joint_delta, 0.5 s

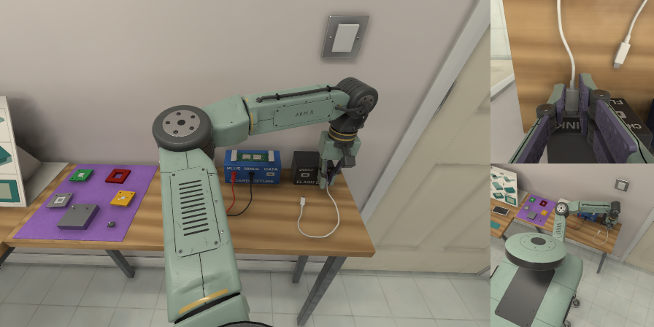R joints -23 104 87 96 -105 -91 -73, 692 -233 58, -1 0 -100, 2 100 0, 15. Torso joints 578. Base. Head 0 41. Camera 240 0 515, 75 0 -66, 0 -100 0

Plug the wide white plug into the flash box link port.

R505497502485501496510486 B500500500 E500500
